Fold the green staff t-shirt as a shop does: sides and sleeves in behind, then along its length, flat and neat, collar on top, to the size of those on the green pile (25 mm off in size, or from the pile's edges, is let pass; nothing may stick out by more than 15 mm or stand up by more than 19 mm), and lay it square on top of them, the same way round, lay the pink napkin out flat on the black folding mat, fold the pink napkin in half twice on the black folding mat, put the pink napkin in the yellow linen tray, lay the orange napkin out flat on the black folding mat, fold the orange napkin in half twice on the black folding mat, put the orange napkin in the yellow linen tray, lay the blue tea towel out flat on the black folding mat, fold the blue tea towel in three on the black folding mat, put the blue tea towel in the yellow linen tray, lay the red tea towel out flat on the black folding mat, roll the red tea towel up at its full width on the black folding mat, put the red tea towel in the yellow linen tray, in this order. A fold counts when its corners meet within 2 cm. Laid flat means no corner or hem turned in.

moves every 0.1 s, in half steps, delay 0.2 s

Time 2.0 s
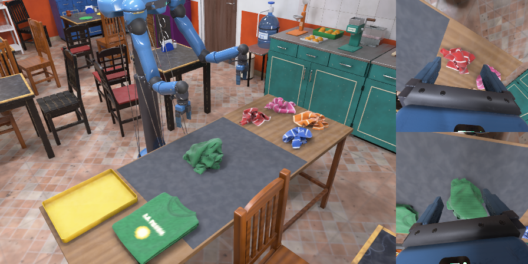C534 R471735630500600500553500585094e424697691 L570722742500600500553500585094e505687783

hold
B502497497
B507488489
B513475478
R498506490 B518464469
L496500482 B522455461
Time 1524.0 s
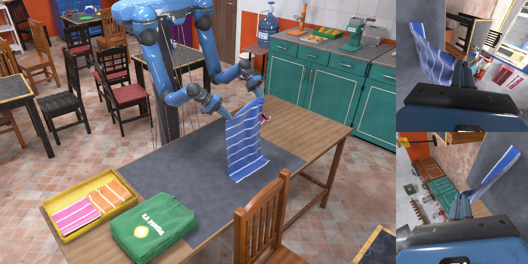C534 R534696581578562488439579511002e448699645 L583696622537561430540421453002e525703720

R463538533500496506500 L471538538506500504500
R457544539500496508500 L465546545506500504500
R453550543502498508500 L461550549506500504500
R455554543502498508500 L461552551504500504500
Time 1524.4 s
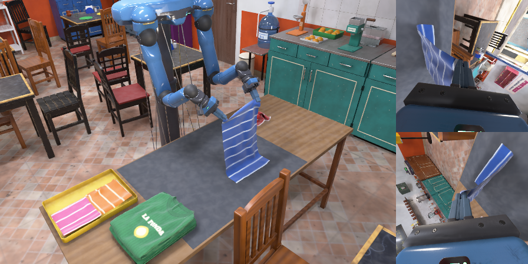C534 R528703587575565490435576509002e445702649 L578703629535565432543424450002e521705726

R459554541500498508500 L461552549504500504500
R461552541500498508500 L463552543506500506500
R463550541500500508500 L465552539506500506500
R461552541500500508500 L465552541506500504500
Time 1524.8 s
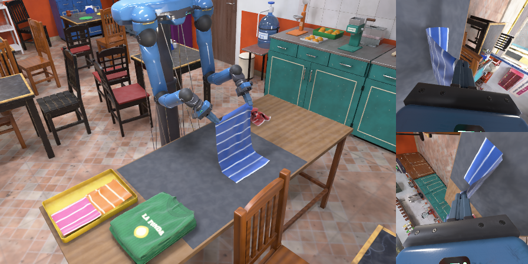C534 R519715597572569492431572508002e437707660 L570715640533568434545428447002e513709738

R461554543500500508500 L463552543506500504500
R461556543500502508500 L461552543506500504500
R461556543500502508500 L461554541506500504500
R461554541502500506500 L463556543506500506500
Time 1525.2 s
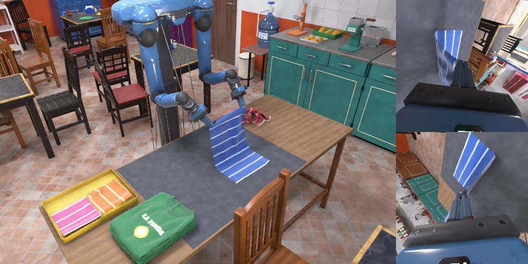C534 R511727606568573493427568508002e430710671 L562726649530572437547432444002e506711749

R461552539502500506500 L463556545
R461552537500500506500 L465554541504500504500
R461552537500500506500 L467554539504500504500
R461552537500500506500 L467554541504500504500
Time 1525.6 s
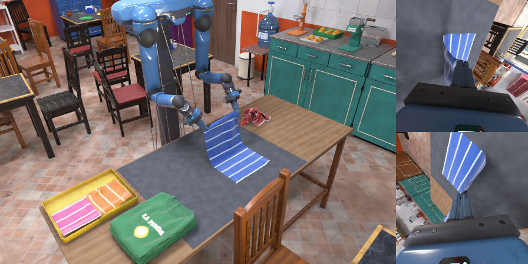C534 R503739616564576494424565509002e422711682 L554739658528575440550435442002e499711760

R463552537500502506500 L467552545504500502500
R463554537500502506500 L467552545504500502500
R463554535500500506500 L467552543504500504500
R463552535500500506500 L465552541504500504500
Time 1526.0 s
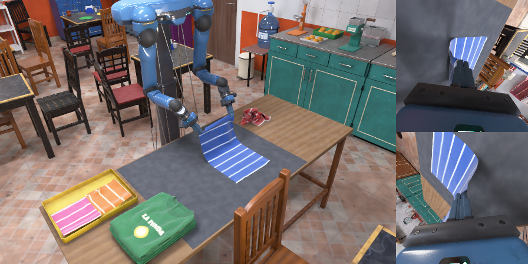C534 R495750625562579494422562509002e415710693 L546750668526577442551438440002e494709771

R463552535498502506500 L465554541504500502500
R461554537 L463556543
R459556541500502504500 L463556547502500502500
R457556543 L463556545
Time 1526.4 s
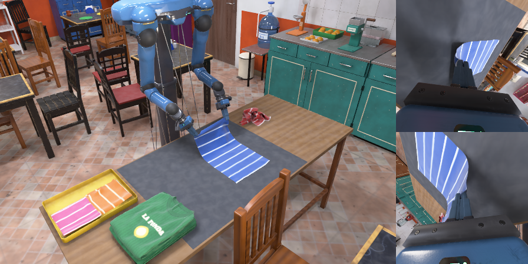C534 R488762633559581494420559509002e409708701 L539762676525579444552441439002e490706780

R459554541 L465558541502500502500
R463552537 L467554537
R465550533498500504500 L471548536
R470548528 L473546534
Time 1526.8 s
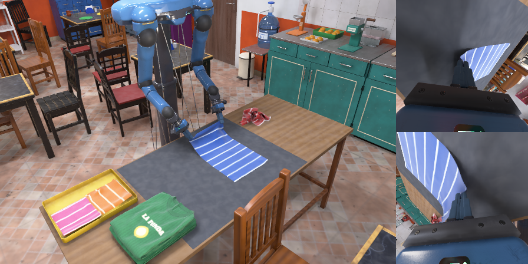C534 R480774643558581495419559509002e404705710 L531774686524580445553442438002e490702788

R472544526 L475544534
R476536520 L480536526
R482528516 L484526520
R490516506 L490516512
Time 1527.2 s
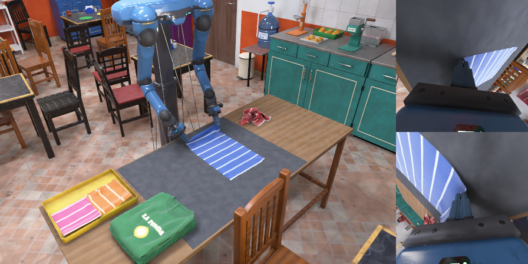C534 R473784650557582495419558509002e402703715 L525784693523580445553442438002e492700793

hold
hold
hold
R494500504 L496502504
R490500512 L488502504
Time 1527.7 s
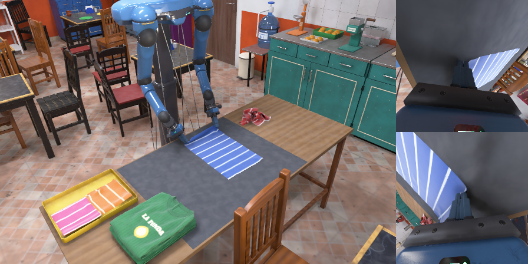C534 R472787652557582495419557509002e402702716 L523786694523580445553442438002e494700795

R488500514 L486502504
R490500514500502500514 L488502502502500500514
R494500510500502500507 L492502500500500500507
L496500498500500500500
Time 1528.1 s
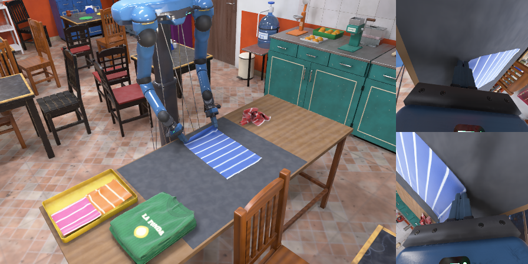C534 R470787654557582494419557509002e401701718 L522787695524580445553442438002e497700796

R500500500
hold
hold
R502498500500500500510 L500498500500500500510
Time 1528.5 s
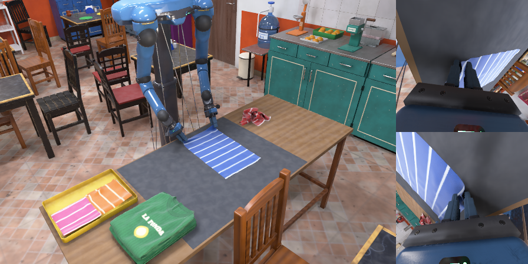C534 R469787655557582494419557509009e400700719 L520787695524581446553442438016e499700796

hold
R504496498500500500518 L502496500500500500518
R506494498 L504494496
R508494498 L506494494
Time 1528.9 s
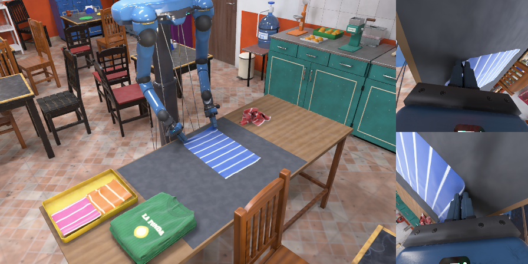C534 R470787655557582494419557509008e400700719 L520787695524581446553442438012e499700796

R506494498 L506496494
R506494498 L504496496
hold
R502498500 L502498498
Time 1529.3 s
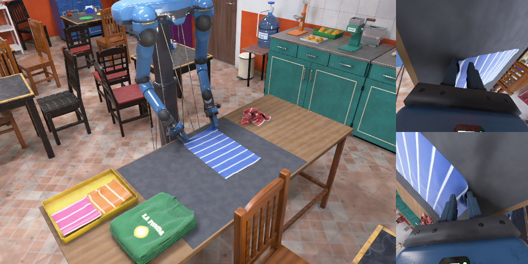C534 R471786655557582494419557510026e399700718 L522786694524580446553442438026e497700795

hold
hold
hold
hold
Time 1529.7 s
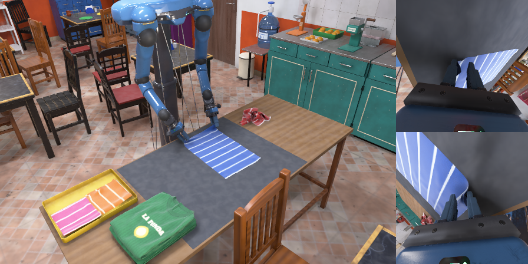C534 R471785655557582494419557509026e398700717 L522785693524580446553442438026e497700795

hold
R502500498 L500502498
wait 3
R496500500500506504500 L498500506
R490502500502514508500 L496500512
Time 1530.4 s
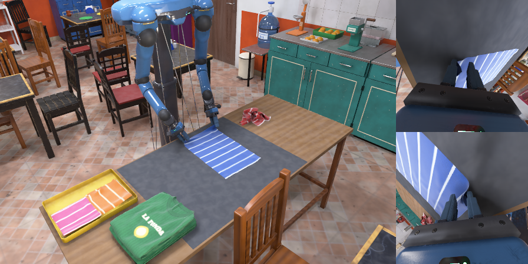C534 R472785655557582494419557510026e398701717 L522786693524580446553442438026e497700795

R482502502502518508500 L492502518
R476502502502518508500 L490502522
R474500504502518510500 L492500522
R476500502502520510500 L492500522
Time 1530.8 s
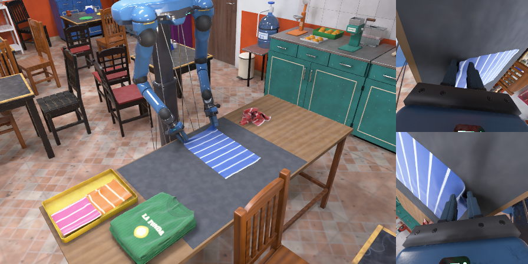C534 R469786655552585489417553519026e395700717 L521786696524581446553442438026e498699797

R476500502502520508500 L490500522502500502500
R476498502504522508500 L488498522504500506500
R478496500504522508500 L490496522506500506500
R478496500504522508500 L492494522506500504500
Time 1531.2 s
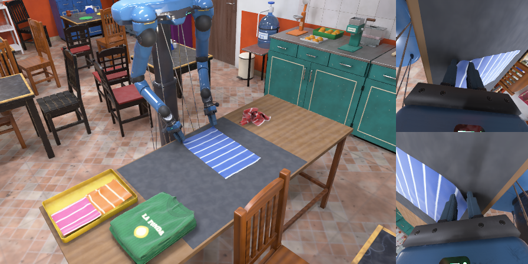C534 R463786655544588483418547532026e390698718 L519786701523581446554444437026e500697800

R482496500504522508500 L492494516506500504500
R488496500504522508500 L494498510506500504500
R494498498502514506500 L496500504504500504500
hold
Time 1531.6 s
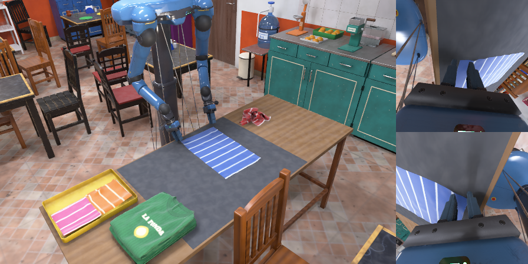C534 R459785655535591480422541548026e386696716 L517785705520585450556449435026e500695803

hold
hold
R508486490502508504505 L510488490508496498505
R518474478506518508510 L522474478514494498509
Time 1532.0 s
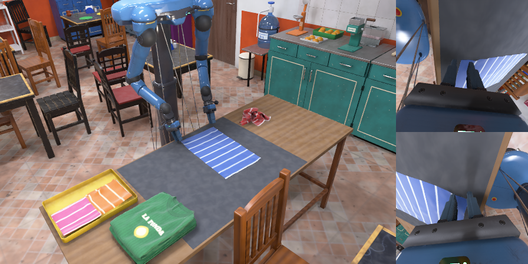C534 R459785655533592479423539551026e384696714 L516785705519585451556450434026e499695803

R531462462506522508500 L533460463518494498500
R541452451506522508514 L539450449518494498514
R545452447508520510500 L545448443518494496500
R547458447508520510500 L547454441518494498500
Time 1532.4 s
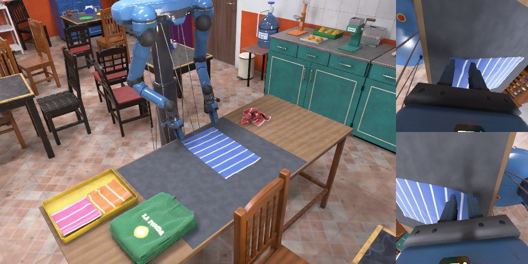C534 R463778649525594478429533562028e386699709 L522778700522590461558456432040e496698798

R547466449506514508500 L545464439516496502500
R547474451506506506504 L543474437512500504504
R551480447508504506500 L543480435510502506500
R553482443508502506500 L545480431510502508500
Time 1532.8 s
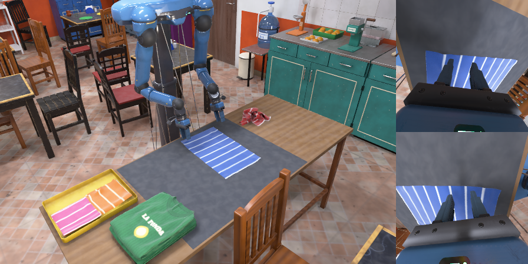C534 R474770637517597481435526572044e400706700 L532769686522594473561465429044e496706781

R555482439506502506500 L545482425510502508500
R559482437506504504504 L547482421510502508504
R559482437508504504500 L549482421510502508500
R559480437508502506500 L549482423510502506500
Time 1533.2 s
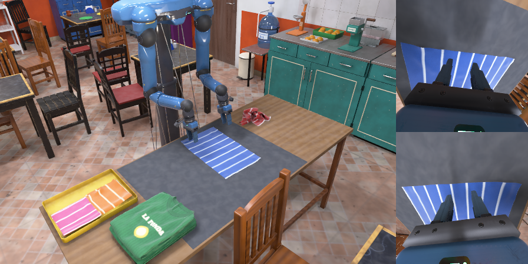C534 R485765624512598486436519574048e416711687 L541765670516597480561474425048e501711759

R559480439506502506500 L547484425510502506500
R557484443506504506504 L545486429510502508504
R551488451506504506500 L539488437508500508500
R545490457506502504504 L535488443508502508504
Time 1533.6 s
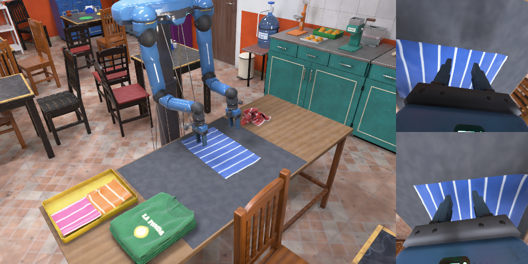C534 R498762611508599491437512577052e433710672 L552762653510599488561484423052e511709736

R537490463506502504500 L529490450510502508500
R529492468508504506500 L523492458510502506500
R518494478508504506500 L514494472508502506500
R510494488506504504500 L508494484508502506500
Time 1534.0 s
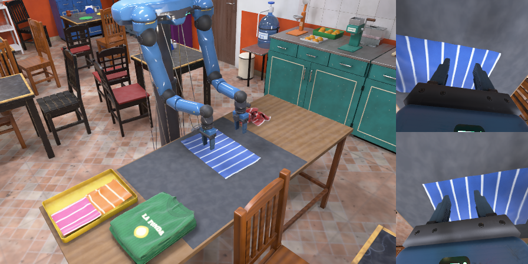C534 R508760601503600496438505579056e446705659 L559760641504600495561494421056e521702717

R504496496 L504496494
R502498500 L500498500502500502500
hold
hold
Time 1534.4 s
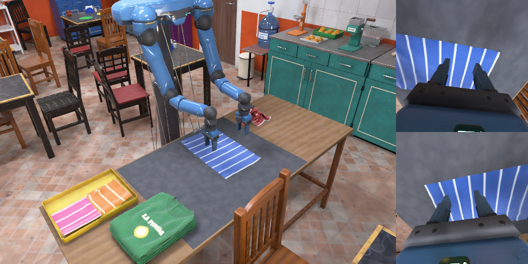C534 R510759598500600500440500580056e452701654 L561759637500600500560500420056e525697709

hold
R500508500e500508500 L500508498e500510502
R500524500e500522500 L500522498e500524502
R500538500e500536500 L500538500e500536502
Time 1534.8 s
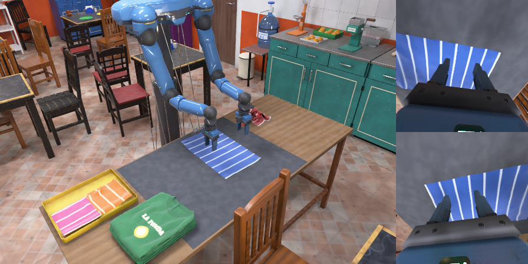C534 R510759599500600500440500580056e452701654 L561759638500600500560500420056e525697709

R500546500e500540500 L500548500e500542502
R500548500e500542500 L500550500e500542502
R500546500e500540500 L500544500e500542502
R500540500e500540500 L500538500e500542502
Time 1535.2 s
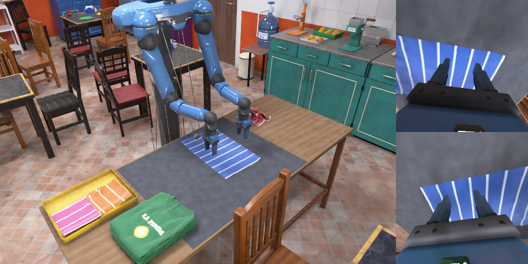C534 R510769599500600500440500580056e452708654 L561769637500600500560500420056e525704709

R498540500e500540500 L500540500e500542502
R498538502e500540500 L500538500e500542502
R500540502e500540500 L500538500e500542502
R500534500e502540498 L500534500e500542502
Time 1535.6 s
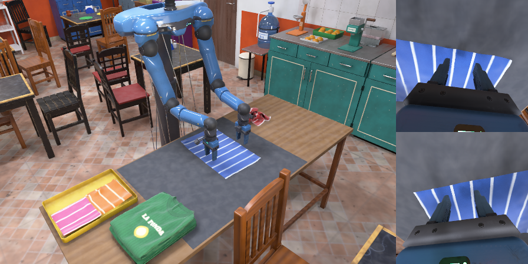C534 R510778599500600500440500580056e452717654 L561778637500600500560500420056e525713709

R500520500e502534498 L500522500e500536502
R500506500
hold
hold
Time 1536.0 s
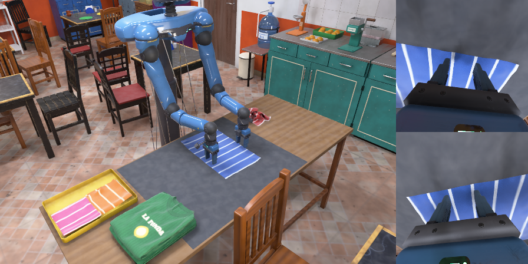C534 R510784599500600500440500580056e452726654 L561784637500600500560500420056e525722709

hold
hold
R500508500 L500508500
R498518502 L498516502
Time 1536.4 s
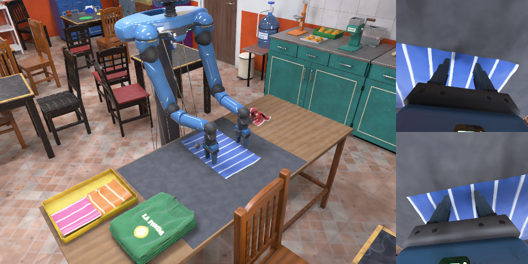C534 R510784599500600500440500580056e452726654 L561784637500600500560500420056e525722709

R498526504 L500524500
R498528504 L500530500
R498526502 L500526500
R500520502 L500518500
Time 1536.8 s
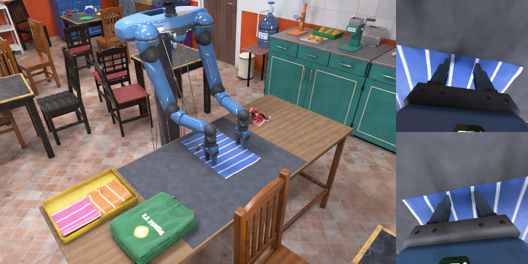C534 R510789599500600500440500580056e451726654 L561788637500600500560500420056e525722709

R500510502 L500508500
hold
R500510500502500502490 L500508500500500500490
R500510502502500502490 L498508502500500500490
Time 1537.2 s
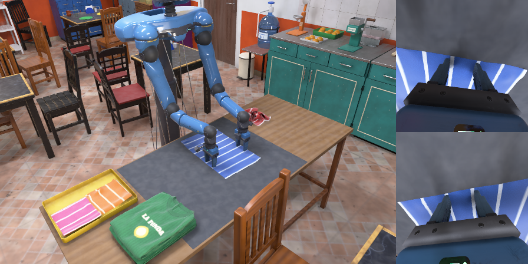C534 R510791599500600500440501580056e452726654 L561791637500600500560500420056e526721708

R500510502500500500490 L498508502500500500490
R498510502500500500496 L500508500500500500490
R498510500502500500503 L500508500500500500503
hold
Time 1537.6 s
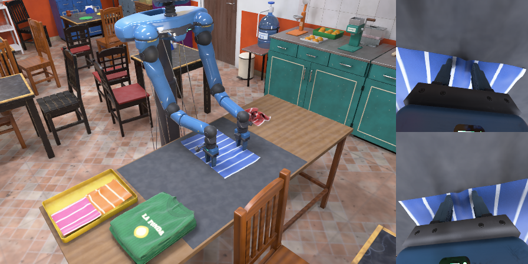C534 R510791599500600500440500580046e452726654 L561791638500600500560500420046e525722708

R498510500500500500495 L500508500500500500494
R500510500
hold
L500508500
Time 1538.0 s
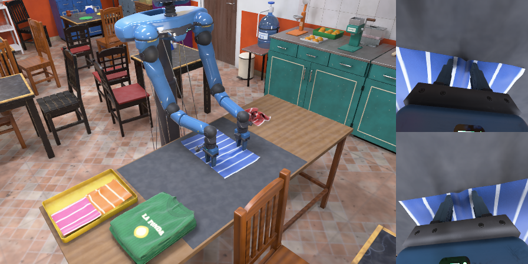C534 R510791599500600500440500580046e452726654 L561791637500600500560499420048e525722708

hold
hold
hold
hold
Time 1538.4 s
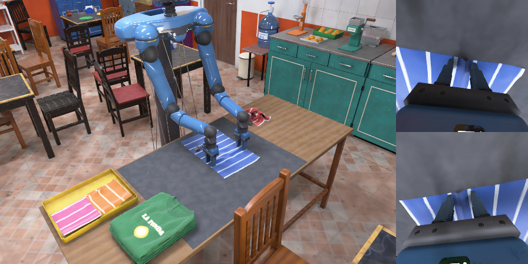C534 R510791599500600500440500580041e452726654 L561791637500600500560500420041e525722708

R500510498502500500491 L500508500500500500492
hold
hold
R498510500500500500503
hold
